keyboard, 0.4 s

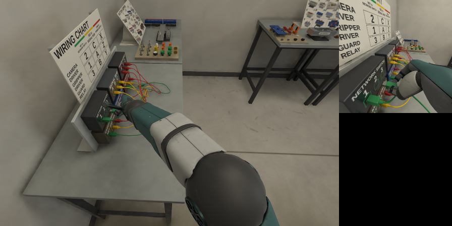R -232 519 469, -65 76 10, 14 -1 99, 1, tips 16 36 124, 16 60 125, 6 45 63. Base. Head 53 49. Camera 697, 0 75 66, 100 0 0

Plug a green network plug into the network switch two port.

> a17 f11 w4 k1 q1 x1
